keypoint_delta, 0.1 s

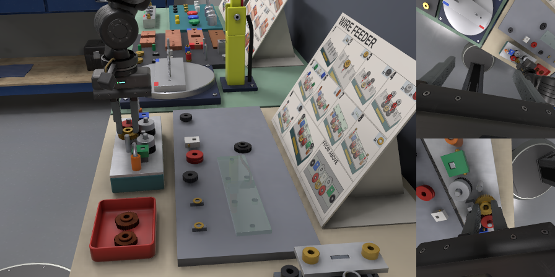R -174 421 853, 0 100 0, -99 0 -11, 21. L -175 57 1118, 0 100 0, 38 0 -93, 110. Camera 504, -1 47 88, 100 2 0

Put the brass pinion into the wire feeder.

R500503500496500499505500500 L500500500
